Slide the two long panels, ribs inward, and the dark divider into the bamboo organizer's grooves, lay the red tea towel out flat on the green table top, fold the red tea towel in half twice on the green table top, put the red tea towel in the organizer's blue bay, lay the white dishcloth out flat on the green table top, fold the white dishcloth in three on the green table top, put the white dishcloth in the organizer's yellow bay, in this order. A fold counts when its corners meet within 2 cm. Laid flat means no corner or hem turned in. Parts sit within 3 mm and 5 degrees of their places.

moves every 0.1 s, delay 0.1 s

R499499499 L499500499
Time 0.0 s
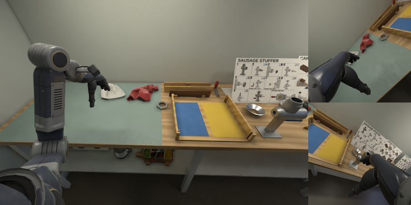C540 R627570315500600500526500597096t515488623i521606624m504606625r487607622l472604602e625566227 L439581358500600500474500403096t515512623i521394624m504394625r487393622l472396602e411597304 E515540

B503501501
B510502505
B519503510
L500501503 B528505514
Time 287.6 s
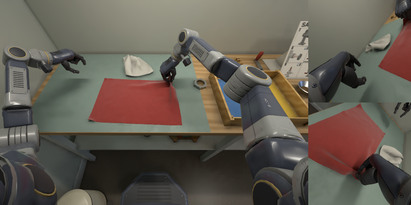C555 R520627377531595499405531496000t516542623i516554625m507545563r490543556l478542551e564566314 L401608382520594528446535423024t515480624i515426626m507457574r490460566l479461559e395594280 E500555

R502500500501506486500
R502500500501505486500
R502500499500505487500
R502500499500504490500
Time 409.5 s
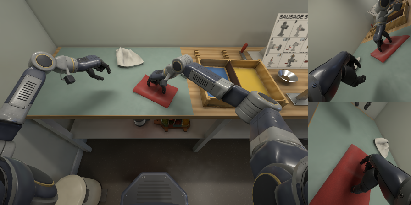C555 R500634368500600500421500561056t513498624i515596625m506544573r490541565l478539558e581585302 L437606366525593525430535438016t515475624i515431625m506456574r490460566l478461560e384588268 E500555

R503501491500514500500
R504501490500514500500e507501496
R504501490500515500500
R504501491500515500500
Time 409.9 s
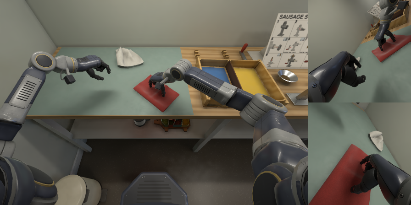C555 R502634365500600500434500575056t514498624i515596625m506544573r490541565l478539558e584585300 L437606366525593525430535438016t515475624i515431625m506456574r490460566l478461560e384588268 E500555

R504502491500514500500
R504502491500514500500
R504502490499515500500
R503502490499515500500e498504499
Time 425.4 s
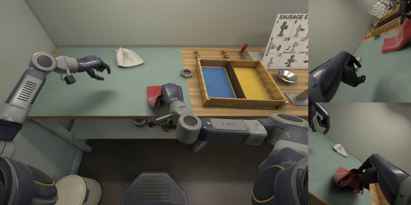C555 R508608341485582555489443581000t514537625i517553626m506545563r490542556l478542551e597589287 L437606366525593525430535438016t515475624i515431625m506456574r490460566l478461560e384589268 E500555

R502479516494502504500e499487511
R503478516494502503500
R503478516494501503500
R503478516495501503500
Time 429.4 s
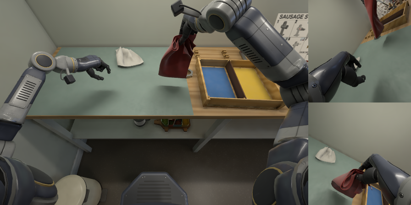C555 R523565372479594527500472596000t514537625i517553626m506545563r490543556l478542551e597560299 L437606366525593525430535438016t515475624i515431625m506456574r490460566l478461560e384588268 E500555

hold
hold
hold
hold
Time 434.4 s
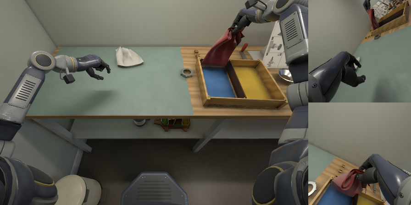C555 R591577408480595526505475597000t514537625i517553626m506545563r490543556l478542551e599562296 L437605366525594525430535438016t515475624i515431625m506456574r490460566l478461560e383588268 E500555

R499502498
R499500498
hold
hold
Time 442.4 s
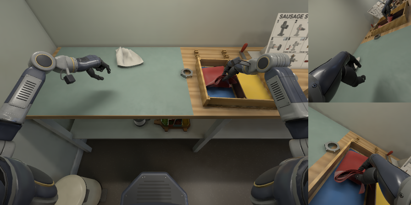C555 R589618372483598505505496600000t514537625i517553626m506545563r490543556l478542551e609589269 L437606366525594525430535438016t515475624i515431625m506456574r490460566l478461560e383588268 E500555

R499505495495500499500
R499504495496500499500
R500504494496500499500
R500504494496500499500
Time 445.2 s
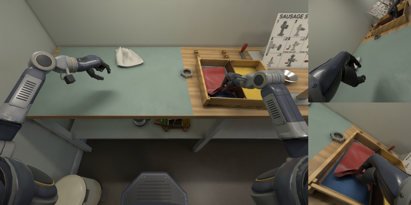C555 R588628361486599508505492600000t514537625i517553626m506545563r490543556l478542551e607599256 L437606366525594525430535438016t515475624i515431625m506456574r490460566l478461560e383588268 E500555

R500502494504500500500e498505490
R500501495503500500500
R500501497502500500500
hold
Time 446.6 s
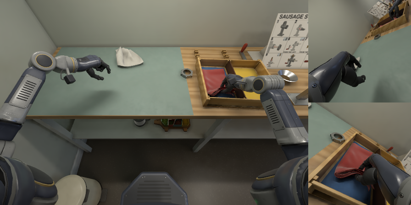C555 R588628361486599510505491599003t515533624i516560625m506543573r490541565l479539558e607600255 L437606366525594525430535438016t515475624i515431625m506456574r490460566l478461560e383588268 E500555

R499497495491500501500t500496500i499504500m500501501l500500501
R500497494490500501500t500495500i500504500r500500501
R500497493490500500500i500502501
R500498493490500500500
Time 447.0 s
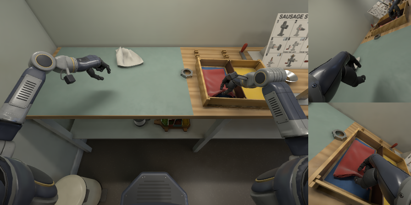C555 R588627358486599496506505600011t515528624i515566625m506544574r490540566l479539559e609595260 L437606366525594525430535438016t515475624i515431625m506456574r490460566l478461560e383588268 E500555

R499497494491500501500t500499500
R500496495492500501500
R499496495492500500500t500499501
R500495494493500500500
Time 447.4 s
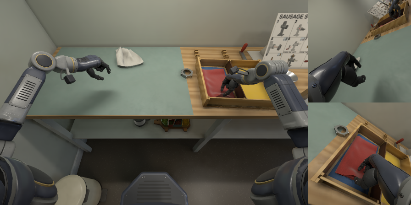C555 R588626356485597483506518598013t515527624i515567626m506544574r490540566l479539559e610591264 L437606366525594525430535438016t515475624i515431625m506456574r490460566l478461560e383588268 E500555

R499493494494500500500t500499500e504488508
R499489495
R499486497500500500500
R500484498
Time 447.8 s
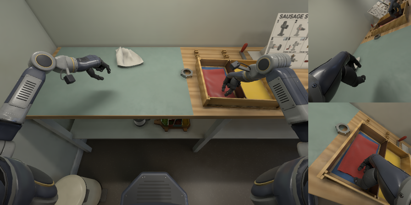C555 R588621354485596478506523597014t515526624i515567626m506544574r490540566l479539559e612587266 L437606366525594525430535438016t515475624i515431625m506456574r490460566l478461560e383588268 E500555

R500483497502500500500i500501499
R497482497504500501500
R495479498506500502500t500499500i500502500
R492477498508500502500
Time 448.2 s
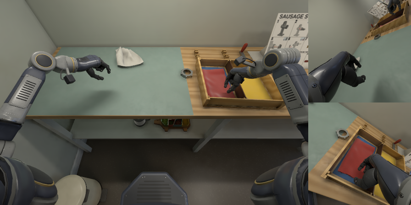C555 R586614353483597483505518598015t515526624i515568625m506544574r490540566l479539559e613586265 L437606366525594525430535438016t515475624i515431625m506456574r490460566l478461560e383588268 E500555

R490475498509500502500e502499493
R490474499509500503500t500499500
R490476499509500503500
R492483499507500502500
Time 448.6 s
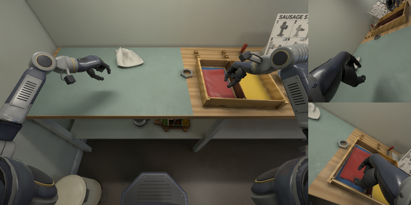C555 R582603354480598497505504600016t515525624i515569625m506544574r490540566l479539559e614587262 L437606366525594525430535438016t515475624i515431625m506456574r490460566l478461560e383589268 E500555

R495489499504500501500
R497494499
hold
hold
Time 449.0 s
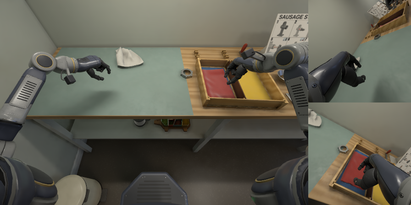C555 R580601354479598500505501600016t515525624i515569625m506544574r490540566l479539559e613587262 L437606366525594525430535438016t515475624i515431625m506456574r490460566l478461560e383589268 E500555

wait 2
B501500500
B508502500
B521504500
B532506501
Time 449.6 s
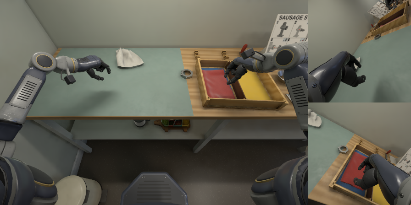C555 R580600355479598501505500600016t515525624i515569625m506544574r490540566l479539559e613587263 L437605367525593525430536438016t515475624i515431625m506456574r490460566l478461560e383589269 E500555

B535507501
B530507501
B518504500
hold
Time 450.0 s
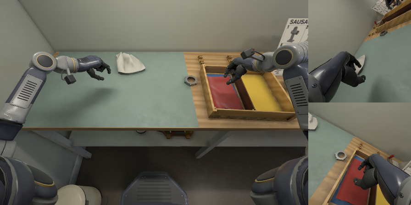C556 R581601353479598499505502600016t515525624i515569625m506544574r490540566l479539559e614586259 L437607365526594524430535438016t515475624i515431625m506456574r490460566l478461560e384588265 E500555

hold
hold
R500501502
hold
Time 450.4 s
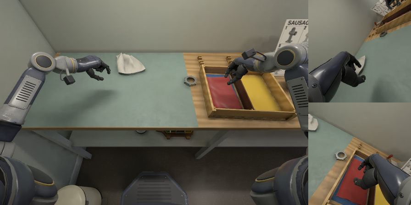C555 R580601354479598501505501600016t515525624i515569625m506544574r490540566l479539559e613587263 L437606366525593525430535438016t515475624i515431625m506456574r490460566l478461560e383589269 E500555

hold
L499499498
hold
hold
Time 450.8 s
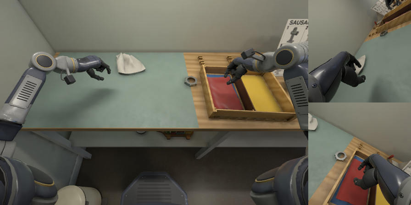C555 R581600354479598500505501600016t515525624i515569625m506544574r490540566l479539559e614587262 L437606366525593525430535438016t515475624i515431625m506456574r490460566l478461560e383589268 E500555

hold
R493501502501499499500 L500502502501499499500
R485501503503498498500t500499500i499501500 L501504503502498498500t500501500i499499500
R474501503506496497500 L501506504503496497500
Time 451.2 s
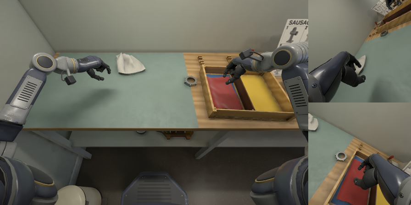C555 R576601355481598503503497600017t515524624i515569625m506544574r490540566l479539559e613587263 L437607367527592527432538437017t515475624i515431625m506456574r490460566l478461560e384590267 E500555

R465501503509495496500 L502507505503495497500i500499500
R460502504510495496500i500501500e492508508 L503509507504494496500i500499500
R458503505510494495500t500499500 L503510508505493496500t500501500i500499500
R456503506511494495500i500501500 L503510508505493496500
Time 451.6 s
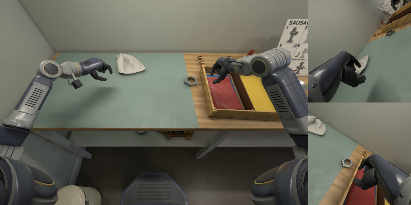C555 R561602358486598514495485599018t515524624i515570625m506544574r490540566l479539559e609591266 L438611371529589534440545434018t515476624i515430625m506456574r490460566l478461560e387596265 E500555

R456502506511494495500t500499500i500501500 L503509509505494495500t500502500i500499500
R457502506510494495500e487506517 L503510509505494495500
R458503506510494496500t500499500i500501500 L503510508505493496500i500499500
R459505507511494498500 L503510508505493496500
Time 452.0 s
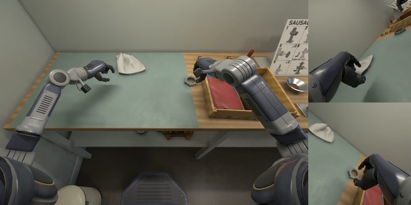C555 R542603362492595529484470594019t515523624i515571625m506544574r490540566l479539559e603595273 L440616375531584544450554432020t514478624i515429625m506456574r490460566l478461560e392603263 E500555

R460508509511494500500e483513510 L504509509505494497500
R462511511511493501500 L504508510504495497500
R464514513511493503500 L504508510504495497500
R464514513510494504500 L505508510505495498500
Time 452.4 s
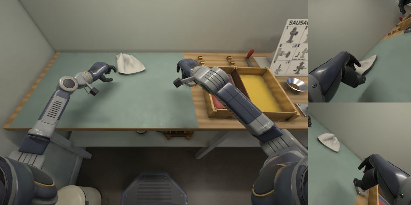C555 R525608368487589543476455586020t514523624i515571625m506544574r490540566l479539559e595602276 L442620380532580551459560432020t514478624i515429625m506457574r490460566l478461560e397608263 E500555

R463513513510494504500 L505507510505494498500
R463513513511493504500 L505506510505494498500
R464514512511493504500t501499500i500501500e478515501 L504507510505495498500i500499500e510506504
R465514513511494505500 L505507511505495498500
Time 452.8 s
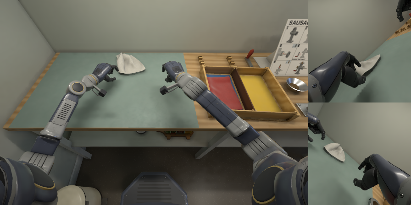C555 R507614374477581554470441575020t515522624i515571625m506544574r490540566l479539559e585609277 L444623386529575560466566433020t514478624i515429625m506457574r490460566l478461560e402611264 E500555

R466513513511494505500 L505507511505495498500
R469513513510494504500 L504506510504496498500
R472513513509495503500 L503506508504496498500
R477513511 L503506506
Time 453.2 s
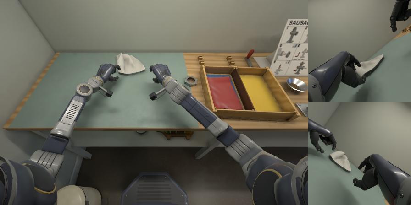C555 R492619381467571563467429563021t515522624i515572625m506544574r490540566l479539559e573615278 L445626391528570566473572436021t514478624i515428625m506457574r490460566l478461560e408615265 E500555

R482513510 L502506505
R486512509501500501500 L501505504
R488511507 L502505503
R492508505 L501503502
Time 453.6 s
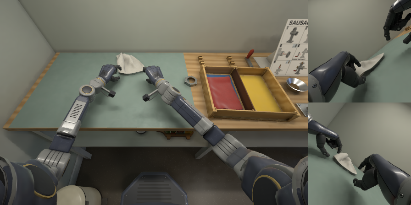C555 R484626385466570563467428562021t515522624i515572625m506544574r490540566l479539559e563617279 L446629393527569567473572436021t514478624i515428625m506457574r490460566l478461560e412616267 E500555

R496505503 L501501501
R499502501
hold
hold
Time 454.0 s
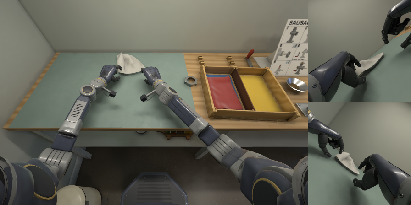C555 R484627386466570564468428561021t515522624i515572625m506544574r490540566l479539559e561618279 L446630394527569567473572436021t514478624i515428625m506457574r490460566l478461560e412616267 E500555

hold
hold
L500499499
R501499500
L500498499
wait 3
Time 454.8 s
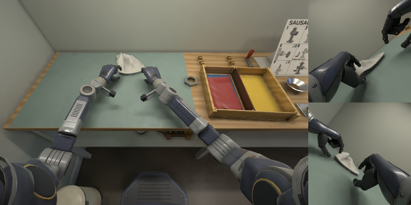C555 R484627386466570564468428561021t515522624i515572625m506544574r490540566l479539559e561617279 L445629394527569567473572436021t514478624i515428625m506457574r490460566l478461560e412616268 E500555

R497500500 L498496498499501500500
R493500502500501500500 L495492496497502501500
R486501504500502500500 L490487492495504503500
R480501506500502500500 L485483489493506504500e470478503
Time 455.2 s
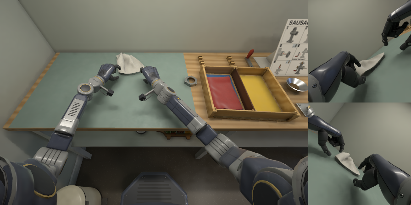C555 R479628388467570564469428562021t515522624i515572625m506544574r490540566l479539559e556618280 L442626391528574561468568433021t514478624i515428625m506457574r490460566l478461560e406612268 E500555

R477502507500502500500 L483481488492508504500
R476502508500503500500e471496507 L483480488492508505500
R476502507 L484479489491508505500
R477501507501502500500 L484479489491508505500
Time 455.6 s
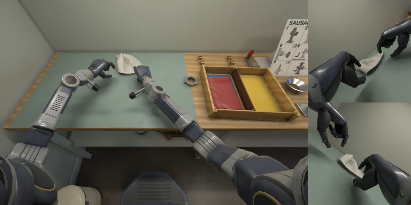C555 R469629392469570565470429563021t515522624i515572625m506544574r490540566l479539559e544616283 L435619387529582550457557430021t514478624i515428625m506457574r490460566l478461560e395602269 E500555

R479501507501502500500 L484479490493508504500e482475508
R480501506500502500500 L485480490494508504500
R484500506 L486482491494508504500
R487500506 L488484492495509504500
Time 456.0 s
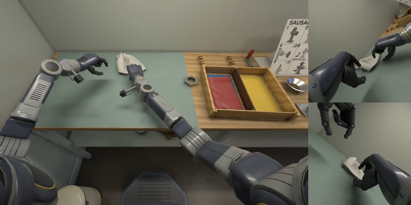C555 R460630395471570565472428564021t515522624i515572625m506544574r490540566l479539559e534612285 L427610382529589536444546431021t514478624i515428625m506457574r490460566l478461560e388592272 E500555

R489500506 L490485492496509504500
R489500505 L490486492496509503500
R489501505 L489487492496509503500
R489501505 L490488493497508503500
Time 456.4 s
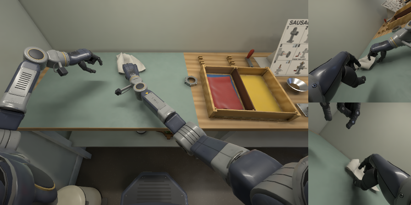C555 R455631398471570566472428564021t515522624i515572625m506544574r490540566l479539559e528607289 L423605379529592528434540436021t514478624i515428625m506457574r490460566l478461560e386585275 E500555

R493500505 L494492496498505502500
R498499505 L497496498
R500498505 L499498498500501500500
R501498505t499499501 L500498498500501500500
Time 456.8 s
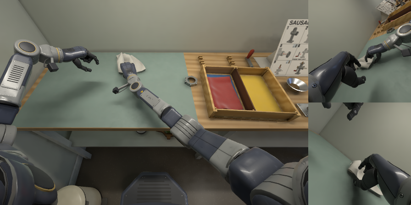C555 R452631401471570566472428564021t515522624i515572625m506544574r490540566l479539559e526603293 L420603378529593525430538439021t514478624i515428625m506457574r490460566l478461560e385582277 E500555

R500499505 L500499498500501500500
R500499505
R500499504 L500499498500501500500
R501499504t500498500
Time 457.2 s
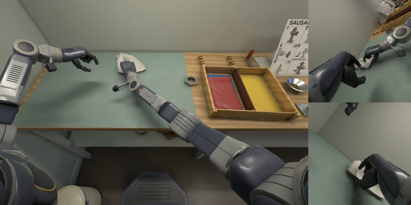C555 R452631404471570566472428564020t515523625i515572625m506544574r490540566l479539559e525598296 L420603378529593524429538440021t514478624i515428625m506457574r490460566l478461560e385582277 E500555

R501499503
R501499501
Rt500497500
hold
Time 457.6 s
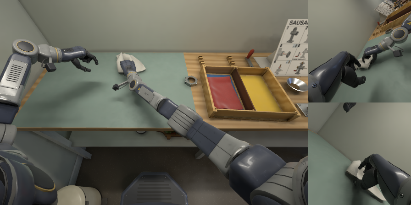C555 R452631406471570566472428564020t515522624i515572625m506544574r490540566l479539559e523595298 L420603378529593524429538440021t514478624i515428625m506457574r490460566l478461560e385582277 E500555

hold
R503498498t500497500 L501498499
R505498498
R507498499499501500500
R509498499
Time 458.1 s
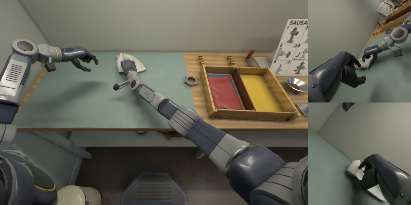C555 R453631406472570565472429565021t516522624i515572625m506544574r490540566l479539559e524597297 L420602378529593524429538440021t514478624i515428625m506457574r490460566l478461560e385582277 E500555

R510498500499500499500t499497501
R510498500499501499500
R511499500499501500500
R511499501499501500500
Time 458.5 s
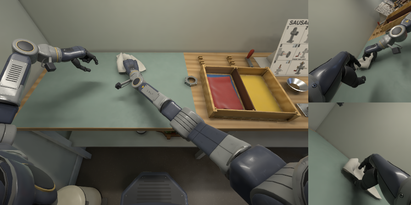C555 R457631407473572564472430566021t516521625i515572625m506544574r490540566l479539559e526599296 L420602378529593524429538440021t514478624i515428625m506457574r490460566l478461560e385582277 E500555

R512499501499501499500
R511498501499500499500t498497500
R510499501499500500500
R510499501499501500500
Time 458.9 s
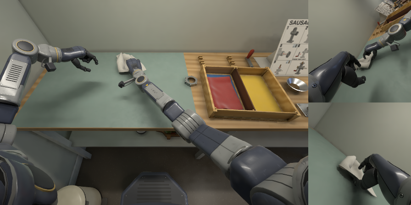C555 R461631408474573563472432568021t515522624i515572625m506544574r490540566l479539559e528600296 L420602378529593524429538440021t514478624i515428625m506457574r490460566l478461560e385582277 E500555

R510499502
R510499502499500499500
R512498502
R512498501499501500500
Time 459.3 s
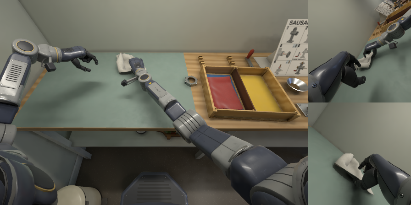C555 R465631410475574562472433569021t515522624i515572625m506544574r490540566l479539559e529601295 L420602378529593524429538440021t514478624i515428625m506457574r490460566l478461560e385582277 E500555

R511498501
R510499501500500500500
R511499501e501501499
R511498501
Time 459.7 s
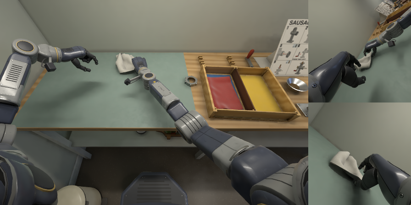C555 R469631411475574562473433569021t515521624i515572625m506544574r490540566l479539559e530602295 L420602378529593524429538440021t514478624i515428625m506457574r490460566l478461560e385582277 E500555

R511498501
R511499502
R510499502
R510499502
